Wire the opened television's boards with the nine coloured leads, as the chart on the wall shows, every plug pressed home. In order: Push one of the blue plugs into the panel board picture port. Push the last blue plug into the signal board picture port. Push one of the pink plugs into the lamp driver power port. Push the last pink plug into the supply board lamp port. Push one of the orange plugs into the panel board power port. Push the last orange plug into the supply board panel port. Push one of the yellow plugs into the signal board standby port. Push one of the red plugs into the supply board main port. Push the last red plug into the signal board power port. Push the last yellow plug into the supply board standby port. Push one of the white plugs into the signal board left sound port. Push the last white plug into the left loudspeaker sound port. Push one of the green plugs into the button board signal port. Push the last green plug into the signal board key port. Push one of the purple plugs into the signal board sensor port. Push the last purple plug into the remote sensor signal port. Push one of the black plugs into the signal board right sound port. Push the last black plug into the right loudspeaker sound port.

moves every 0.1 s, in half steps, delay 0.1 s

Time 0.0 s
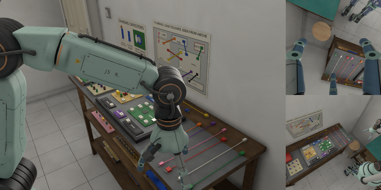C528 R508617371500600500461500592142t500418647i571541647m429541647e426525368

hold
R501492501
R503476500e500478500
R503460500501500499500e501456499
R506454503e501446499
R503464503e504452499
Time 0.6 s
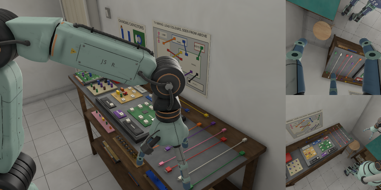C528 R508610371501600501461500592142t500418647i571541647m429541647e425520367

R497474500e504458499
R494494497499500501500e506478500
hold
R496504499
hold
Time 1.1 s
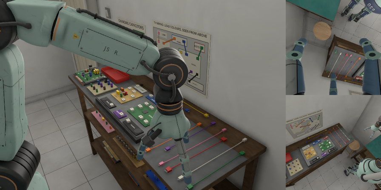C528 R508607371500600500461500592142t500418647i571541647m429541647e427512367

hold
Rt500503499i499500499m501500499
Rt500504501i493496502m507496502
Rt500523507i484491505m516491505
Rt500523506i484491505m516491505
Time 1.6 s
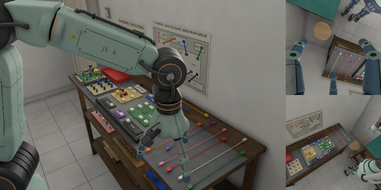C528 R508606371500600500461500592140t500422647i567539647m433539647e426512367

Rt500523505i484491504m516491504
Rt500528500i484491502m516491502
Rt500529497i484491501m516491501
Rt500530495i484491500m516491500
Rt500528491i484491499m516491499
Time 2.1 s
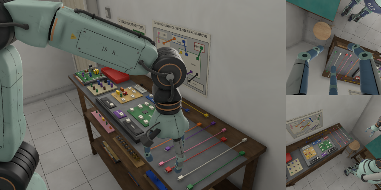C528 R508606371500600500461500592073t500465651i543525652m457525652e427512367

Rt500527488i487492498m513492498
Rt500525486i490494498m510494498
Rt500523483i493496497m507496497
Rt500520483i494497497m506497497
Rt500517484i495497497m505497497 B502502501
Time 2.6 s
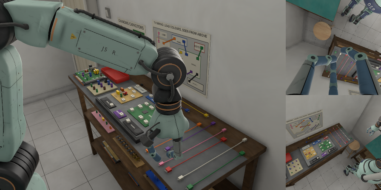C528 R508606371500600500461500592027t500502635i527516650m473516650e426512367

Rt500514487i496498498m504498498 B505507503
Rt500512483 B508512505
Rt500510487i499499499m501499499 B512517506
Rt500506491 B515521508
Rt500502495 B517524509
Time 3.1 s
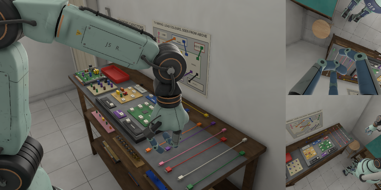C528 R509606378500600500460500592034t500525610i522513647m479513647e428512373

Rt500500496 B520528511
Rt500500497 B522531512
Rt500500496 B524533513
Rt500500496 B524535513
Rt500500496 B525536514
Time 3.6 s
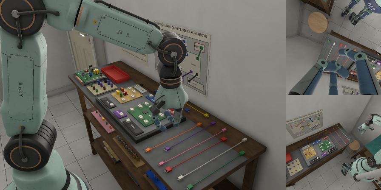C528 R513606404500600500456500590035t500527603i521512647m479512647e431512393

B526537515
B527537515
B525536514
Rt500500501 B525535513
B523532512
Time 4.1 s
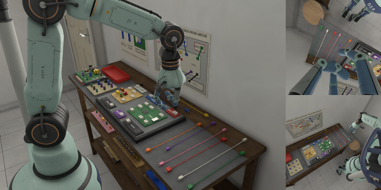C528 R515606432500600500451500587035t500527600i521512647m479512647e435512419

Rt500501502 B521530512
Rt500501502 B519527511
B516523509
B513519507
B510514506
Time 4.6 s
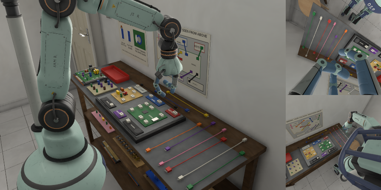C528 R516606457500600500447500585036t500529602i521512647m479512647e436512439

B508510504
B504505502
hold
hold
R506490518500504497500
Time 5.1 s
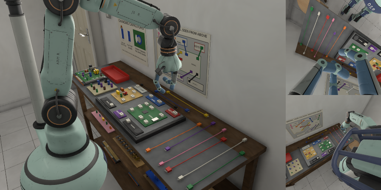C528 R516606462500600500446500584036t500529602i521512647m479512647e437512445

R513486545498510494500
R520506562495524496500
R524530567491540501500
R527544567490552503500
R524548564489558498500
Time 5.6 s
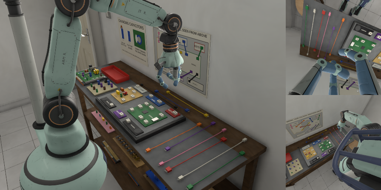C528 R521609476501600494468506595036t500529602i521512647m479512647e443514449

R521548559489560495500
R520548555488562494500
R518546549487562489500
R515544548488562487500
R514542547488562484500
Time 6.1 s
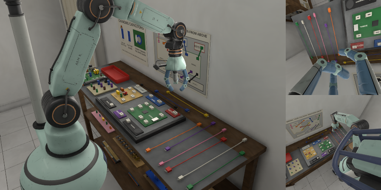C528 R526622491500598482525517595036t500529602i521512647m479512647e457523462

R514544544490562483500
R515542541492558479500
R515542541491558477500
R513542542492560476500
R513540542496558474500
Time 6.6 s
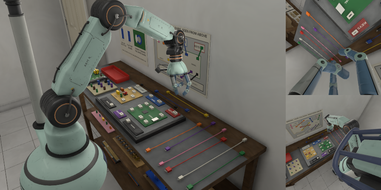C528 R530633501504596472572517568036t500529602i521512647m479512647e465532474

R512538541496556471500
R512538541496556471500
R514540539498556470500
R513542542501556467500
R513540542503554466500
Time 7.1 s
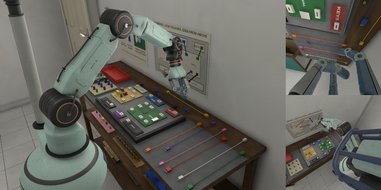C528 R535645514512592463599493514036t500528602i521512647m479512647e470544485

R514540544504554465500
R514540547506552464500
R516540550509550464500
R516542553512550462500
R516544553513548461500
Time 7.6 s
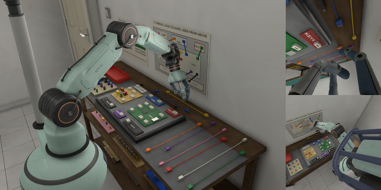C528 R539656527522588459585462464036t500529602i521512647m479512647e473557496

R518544551514544465500
R518544546514538468500
R512546533510528476500
R506540518505516486500
R502526506
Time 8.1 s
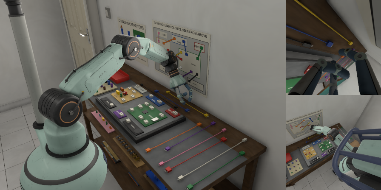C528 R543668538532585458554447434036t500529602i521512647m479512647e474574505

R501508502
hold
hold
R503520500500496500500
R506538501502492499500
R503542500502492499500
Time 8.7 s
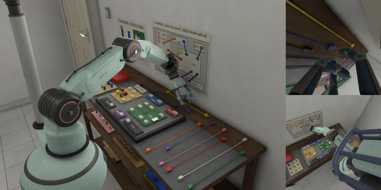C528 R544672539533585458553447434036t500529602i521512647m479512647e474577506

R502538499500494500500
R500530500
R500520500
hold
R500504500
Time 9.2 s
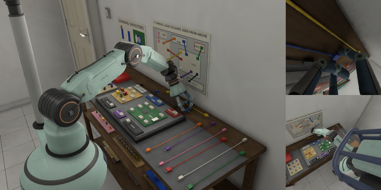C528 R544681539535585460555447436036t500528602i521512646m479512646e475582507

hold
Rm500499501
Ri494496501m506496501
hold
hold
Ri496497500
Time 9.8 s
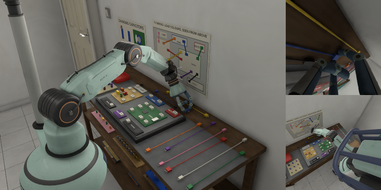C528 R544680539535585460555447436034t500529602i520512648m479512648e475582507

Ri498497499m504497499
Ri498497500m503497500
Ri499497500m502497500
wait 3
R502504499
R502502499
hold
R500502500
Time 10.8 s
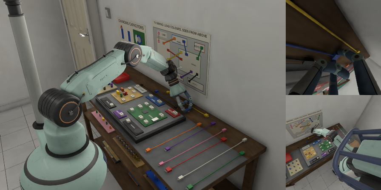C528 R544680539535585460555447436033t500529602i519511649m480511649e475582507

hold
Rm502498500
Ri493496497m508496497
Ri487493494m514493494
Ri488494495m513493494
Ri491496497m509494496
Rm508496497
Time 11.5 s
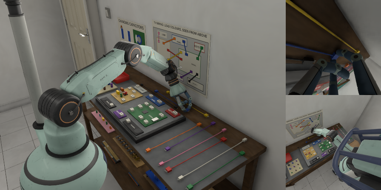C528 R544680539535585460555447436027t500529602i516508647m484509648e475582507

hold
hold
hold
hold
hold
R496482501
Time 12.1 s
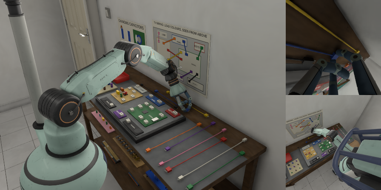C528 R544680539535585460555447436027t500529602i515508648m484508648e475582507

R494460502500496500500
R492456503493480500500
R490470503480462502500
R485478503471452504500i492500497
R485480503466448505500
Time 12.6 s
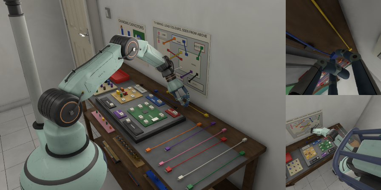C528 R543672539541582460565443449026t500529602i515506647m483507648e472574507

R485482503464446504500
R484486505464446504500
R482488506462446505500
R482488503460448507500
R482490503460448507500
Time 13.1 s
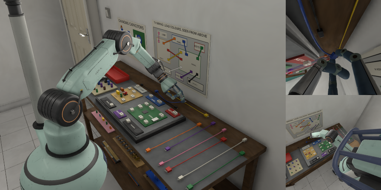C528 R538667541560569460579440514026t500529602i515506647m483506648e465568509

R484490505459448508500
R484490505459452508500
R482494503459452505500
R484494502459452505500
R482494503457452506500
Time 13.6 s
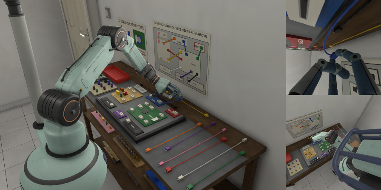C528 R534664542574559467561462569026t500529602i515506647m483506648e460564510

R482494503455452506500
R484494502454452504500
R484494502455452503500
R484494502456454504500
R484494502454454504500
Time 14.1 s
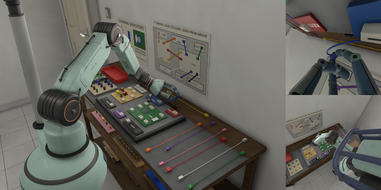C528 R530662543584551480522501598026t500528602i515506647m483506648e456559510

R484494502454454501500
R484494502454454501500
R484494502454454501500
R485494503456454500500
R484494505454454498500
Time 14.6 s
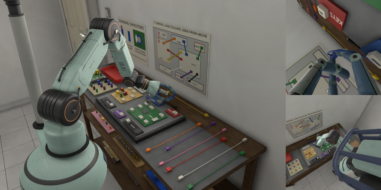C528 R526660544588547497479544587026t500529602i515506647m483506648e454554508

R484494502455454496500
R483494500455454496500
R481494501455454496500
R481492504455454493500
R481494504454452491500
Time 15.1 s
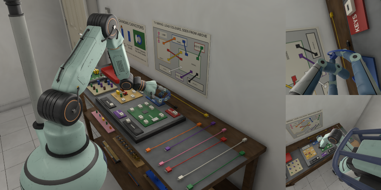C528 R521658545587547516451575544026t500529602i515506647m483506648e453549505

R479494505456454490500
R479494505457454489500
R477492506459454488500
R476494505463456490500
R478500504469462491500
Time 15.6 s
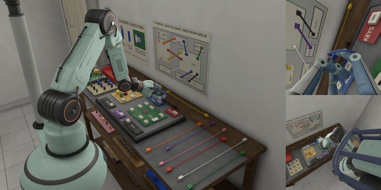C528 R515657547582548532452587492026t500528602i515506647m483506648e452544501

R482510503477472492500
R488520504485484496500
R494516502493494500500
R500504500498498501500
hold
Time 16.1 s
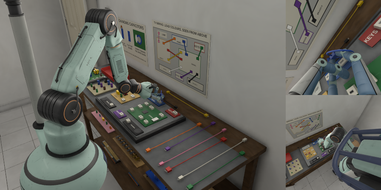C528 R511660548576551540461585465026t500529602i515506647m483506648e453544500

hold
R490506497500502503500
R481512494496504505500
R479512495495504504500
R483510500495502504500
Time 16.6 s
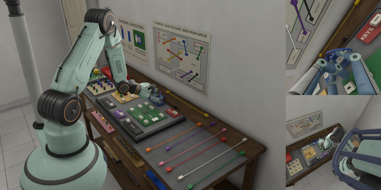C528 R509661547575553539459584464026t500529602i515506647m483506648e452544501

R491510501
R500508503
R504510505
R502510506
R502510506
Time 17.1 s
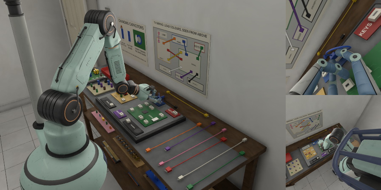C528 R507664548575555537458583463026t500529602i515506647m483506648e451545502

R502508506
R501508502
R500508500
R502510499
R502510499
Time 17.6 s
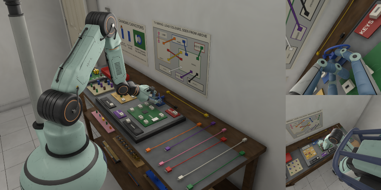C528 R507665549575555537458583463025t500528602i515504647m484505647e452547504

hold
hold
hold
R502504499508500504500
R502506496515500507500
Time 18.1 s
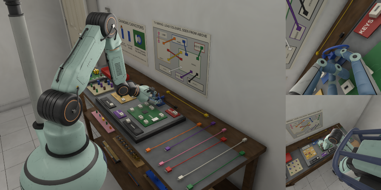C528 R507666549575555537458583463025t500529602i515505647m484504647e452548504

R502510496511500505500
R502516499504500502500
R503516500
R503516500
R503514500m507505499
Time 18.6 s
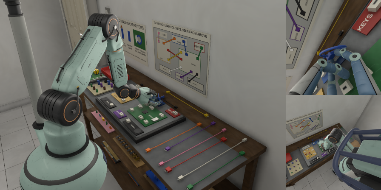C528 R507668548573554541455584469024t500529602i515502646m483500646e454549504

Ri493505499m507507500
R503502500
R503492500t500500499m506508501
R500494500t500499498m507507500
R500498500
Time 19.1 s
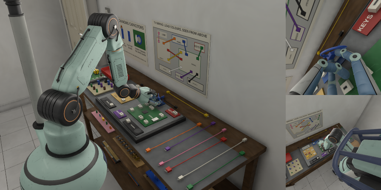C528 R507667548573554541455584469025t500529602i515505647m483503647e454549504

hold
hold
Rt500501501i506503500m496502500
Rt500501502i507504499m493504500
Rm493504500
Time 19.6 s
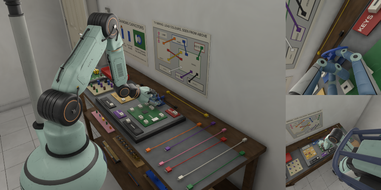C528 R507667548573554541455584469027t500528601i517507647m482504647e454548504

Ri505503500m492506500
Ri501501501m497503501
Ri499500501m502500500
Ri498500500m505500500
Ri498501500m505501499
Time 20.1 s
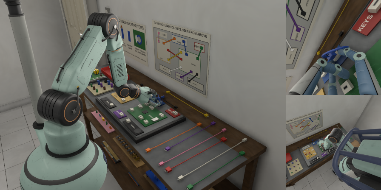C528 R507667548573554541455584469036t500529602i521510647m476509648e454549504

Rm504503499
Rm506504498
Rm507505497
Rm508505497
Rm509504497
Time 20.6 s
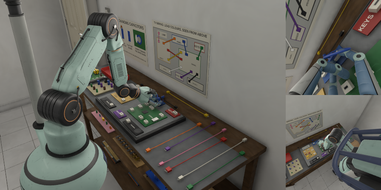C528 R507667549573554541455584469034t500529602i520511647m479511646e454549504

Rm509503498
R500492497500500503500m509502499
R500480497500498507500i499500499m508502500
R502474499501498509500m506499501
R502472499501498509500m504494500
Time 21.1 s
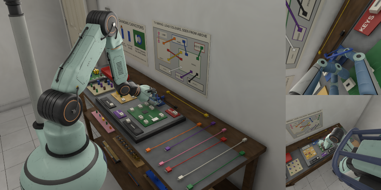C528 R507665549572556542453583469034t500529602i520511647m482515647e453546502

R503480500m497495500
R501492502m495498500
Ri501500501m495501500
hold
hold
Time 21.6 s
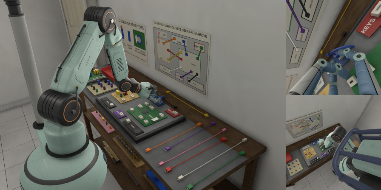C528 R507661549569559543450581469032t500528602i520511647m482510647e453542498

hold
hold
R507500503
R512500506
hold
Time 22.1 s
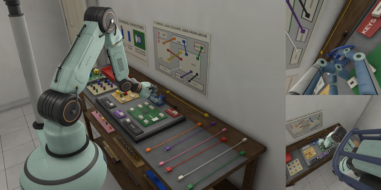C528 R508661549569559543450581469033t500529602i520511647m481511647e453542498

hold
hold
hold
Ri497499499m503499499
Ri490495496m510495496
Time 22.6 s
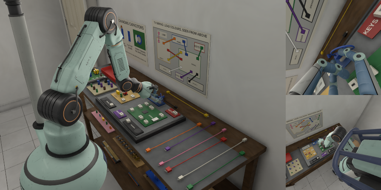C528 R508661550569559543450581469033t500529602i520511647m481511647e453542498

Ri489494495m511494495
Ri489494494m511494494
Ri488495494m512495494
Ri488498495
Rm511498495
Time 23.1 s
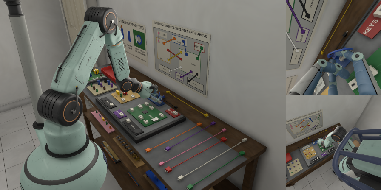C528 R508661550569559543450581469025t500529602i516505644m485506644e453542498

hold
hold
R500506500
R500512500
R499518498
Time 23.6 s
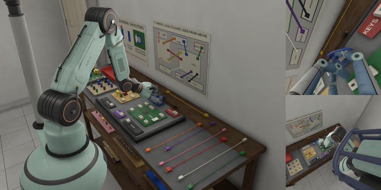C528 R508662550569559543450581469025t500529602i516505644m485505644e453542498

R496522498
R496524498
R497522500
R499516498
R499508498
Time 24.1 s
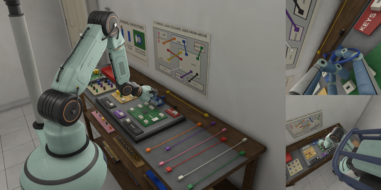C528 R508667549569558543450581469024t500529602i515505644m486504643e455546501

R499504498
R500500500
R501486502
R502472503
R501478502
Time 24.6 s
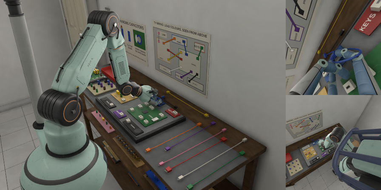C528 R508666549569559543450581469024t500529602i515505644m485504644e455546501

hold
hold
hold
hold
Ri505503499m495503499
hold
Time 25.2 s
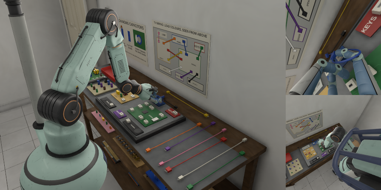C528 R508664549569559543450581469025t500529602i516505644m485504644e454544499

Ri505503499m495503499
Rt500500499i506504500m494503500
Rt500499498i502503502m497504502
Ri500502503m500503503
Ri497501502m503502502
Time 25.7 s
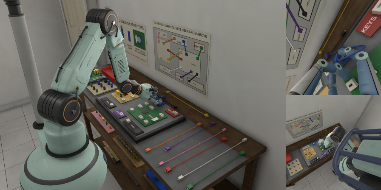C528 R508664549569559543450581469036t500528601i522510644m478509644e454544499

Rt500500501i498501501m502501502
hold
Rt500501502
hold
hold
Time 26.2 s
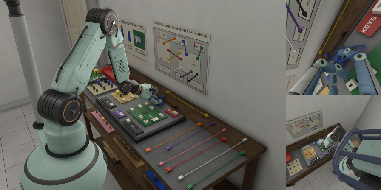C528 R508664549569559543450581469034t500528602i520512646m479511646e454544499

hold
hold
hold
R500500500500486500500
R500500500500472500500
